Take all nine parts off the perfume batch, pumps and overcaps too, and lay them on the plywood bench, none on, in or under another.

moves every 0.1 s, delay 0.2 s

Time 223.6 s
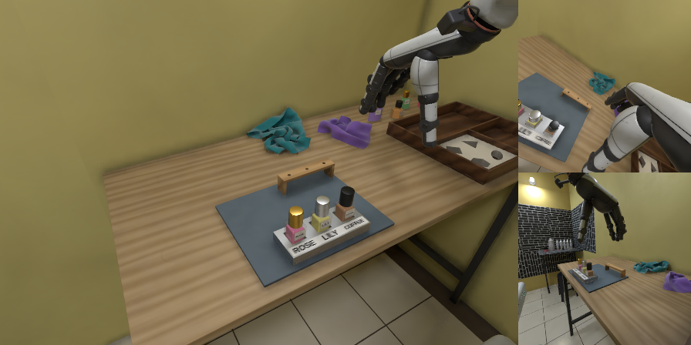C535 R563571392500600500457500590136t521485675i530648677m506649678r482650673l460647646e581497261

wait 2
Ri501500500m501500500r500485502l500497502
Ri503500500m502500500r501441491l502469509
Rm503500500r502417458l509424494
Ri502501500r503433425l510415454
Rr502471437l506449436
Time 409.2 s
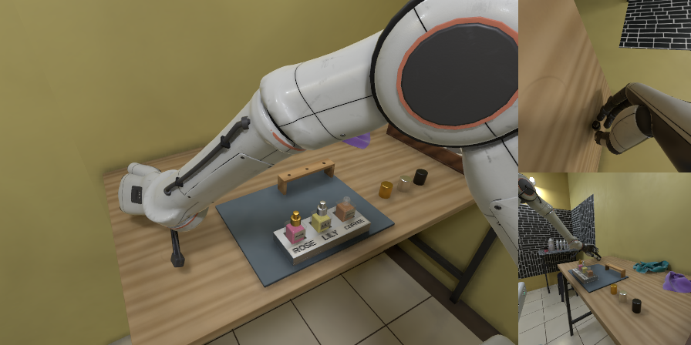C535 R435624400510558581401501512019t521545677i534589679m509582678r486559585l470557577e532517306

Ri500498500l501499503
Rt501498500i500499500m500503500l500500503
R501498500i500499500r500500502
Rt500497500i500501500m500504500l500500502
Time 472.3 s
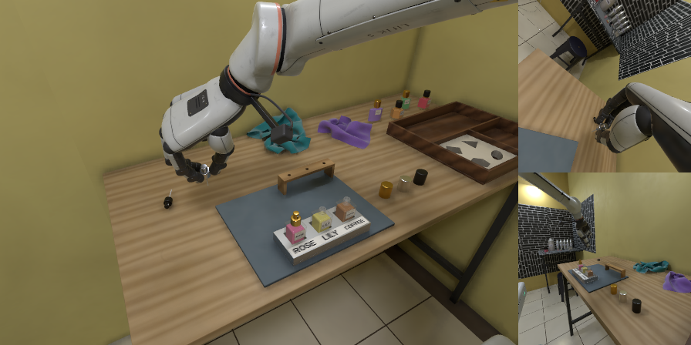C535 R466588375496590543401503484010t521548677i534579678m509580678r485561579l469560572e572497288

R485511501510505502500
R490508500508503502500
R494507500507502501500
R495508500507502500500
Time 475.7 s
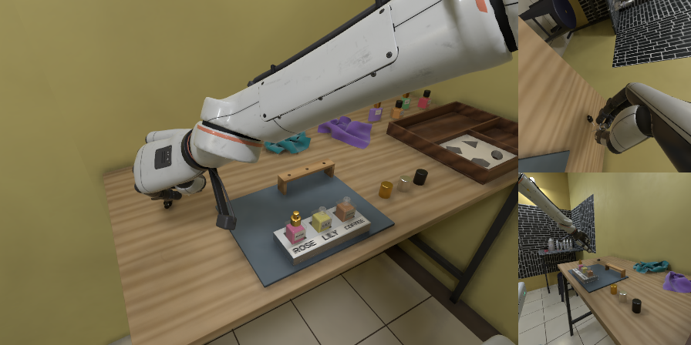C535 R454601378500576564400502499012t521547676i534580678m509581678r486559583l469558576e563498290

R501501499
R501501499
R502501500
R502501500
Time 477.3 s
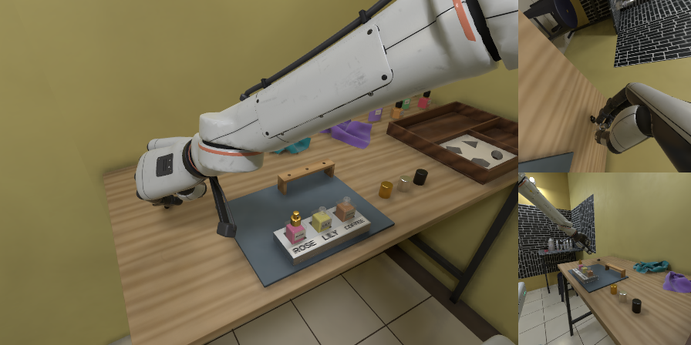C535 R454605378500576564400502499012t521547676i534580678m509581678r486559583l469558576e561499291

R502501500
R501502499
R501502499
hold
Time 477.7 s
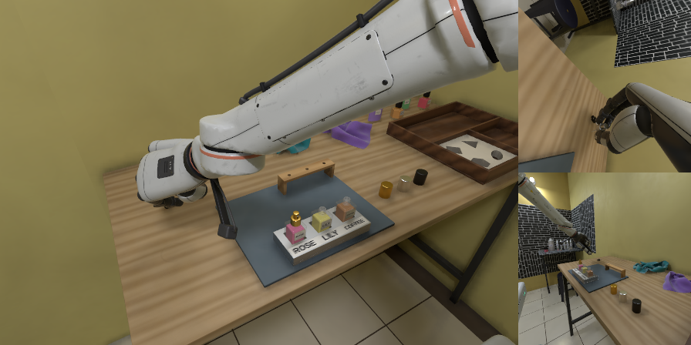C535 R454606378500576564400502499012t521547676i534580678m509581678r486559583l469558576e561499291

R502501500
R502502500
R501502500
R501501500500500500500
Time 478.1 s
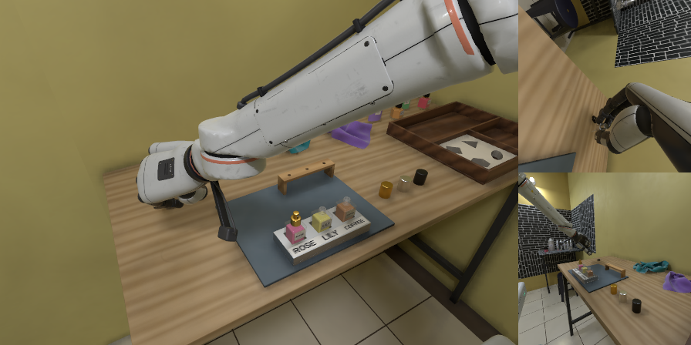C535 R454607378501577564400502499012t521547676i534580678m509581678r486559583l469558576e561499291

R501501499
R501501499
R501501500
R502501500
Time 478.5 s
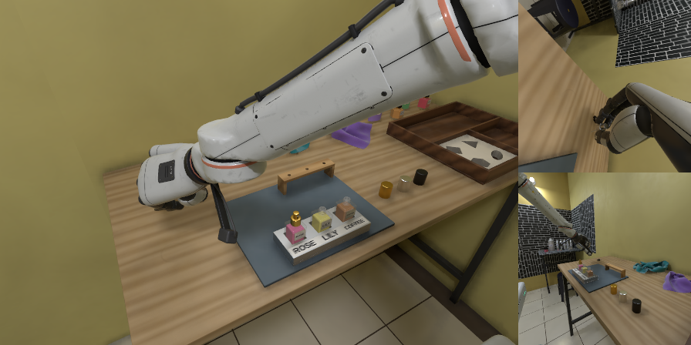C535 R454608378501577564400502499012t521547676i534580678m509581678r486559583l469558576e560499291

R502501500
R502501500
R501501500
R501501499
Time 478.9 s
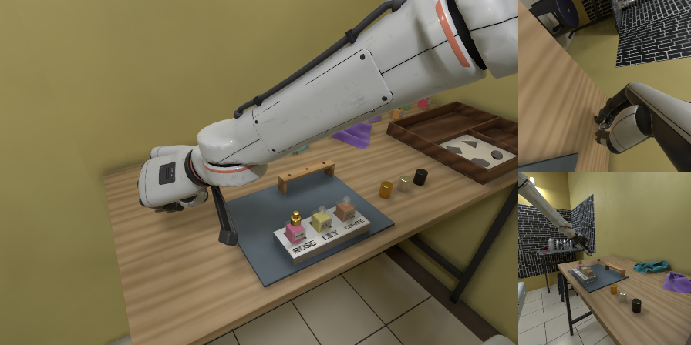C535 R454609378501576564400502499012t521547676i534580678m509581678r486559583l469558576e560499292

R501501499
R502501500
R502501500
R502501500
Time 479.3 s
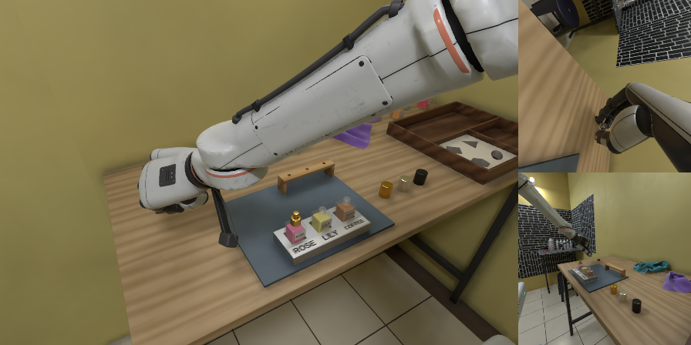C535 R454610378501576564400502499012t521547676i534580678m509581678r486559583l469558576e559499292

R501501500
R501501500
R501502500
R501502499
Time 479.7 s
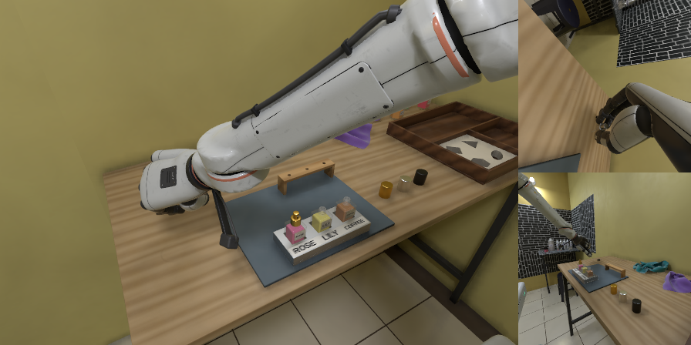C535 R454610378501576564400502499012t521547676i534580678m509581678r486559583l469558576e559500292

R501501499
R501501500t501505499m499496498l501500500
hold
R501501500
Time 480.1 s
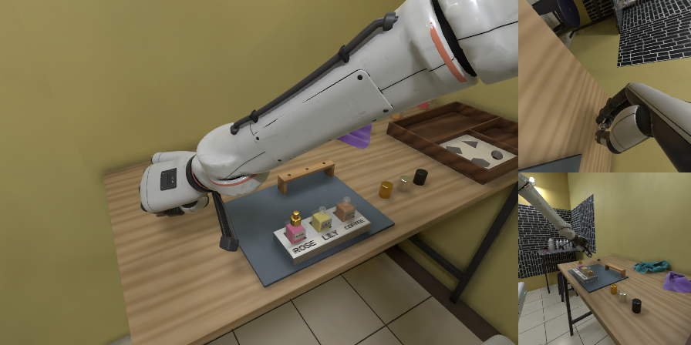C535 R454612378501577564400502499012t521547676i534580678m509581678r486559583l469558576e559500293

hold
R502501500
R502501500
R501502500
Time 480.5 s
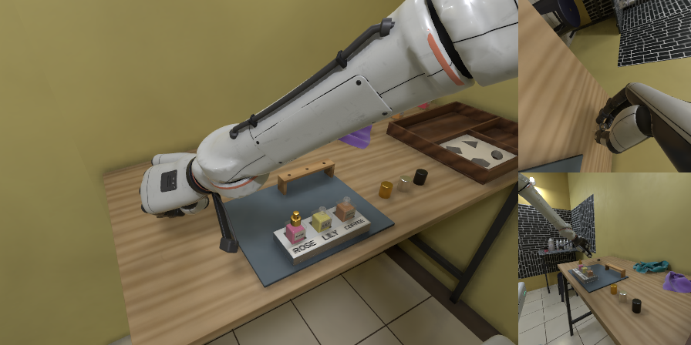C535 R454612378501577564400502499012t521547677i534580678m508580678r486559584l469558576e558500293

R501501500
R501501500
R501501500
R501501500
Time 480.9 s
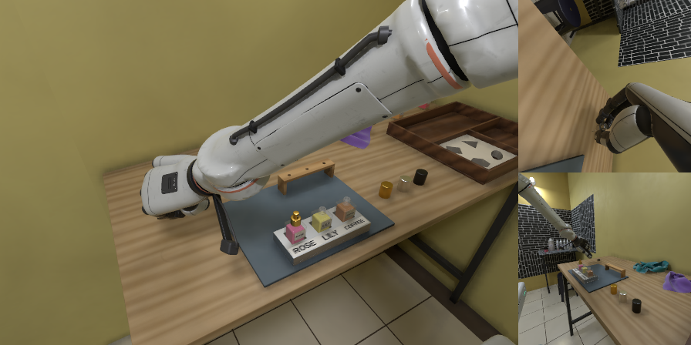C535 R454614378501576564400502499012t521547677i534580678m508580678r486559584l469558576e558500293

hold
hold
hold
R501499499t499505499
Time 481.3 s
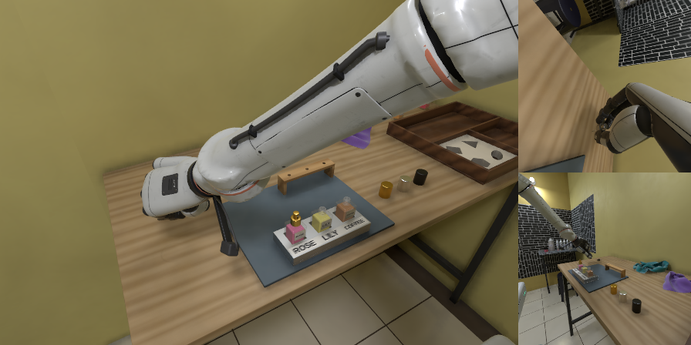C535 R454614378501576564400502499012t521547677i534580678m508580678r486559584l469558576e557500293

R501500499
R501501499
R501502500
R501502500
R502502500
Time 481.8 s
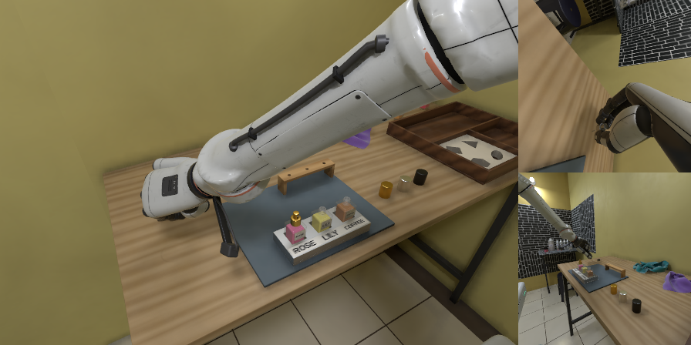C535 R454615378501576564400502499012t521546677i534580678m508580678r486559584l469558576e557500294

R502501500
R501501500
R501501500
R501501499
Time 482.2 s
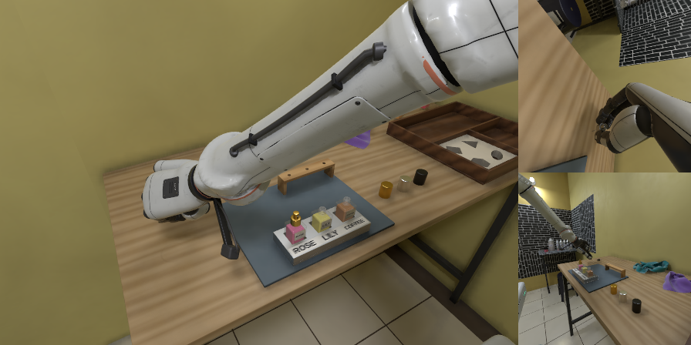C535 R454616378501576564400502499012t521546677i534580678m508580678r486559584l469558576e556501294

R502501499
hold
R502501500
R501501500
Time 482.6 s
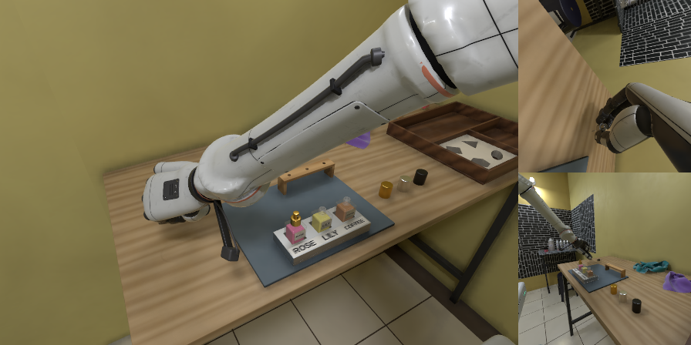C535 R454617377501576564400502499012t521546677i534580678m508580678r486559584l469558576e556501294

R501502500
R501501500
R502501500
R502501500
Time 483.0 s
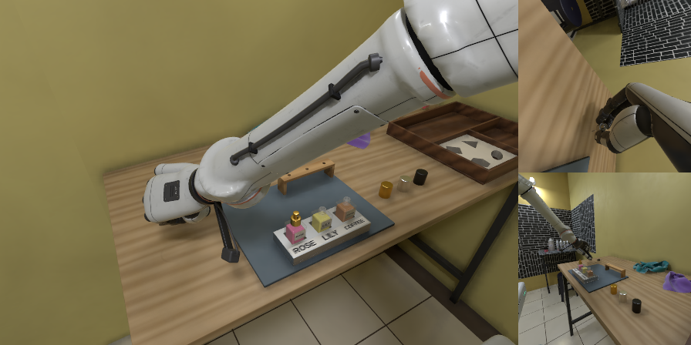C535 R454618378501577564400502499012t521546677i534580678m508580678r486559584l469558576e555501295

R501502499
R501502499
R501501500
R501501500
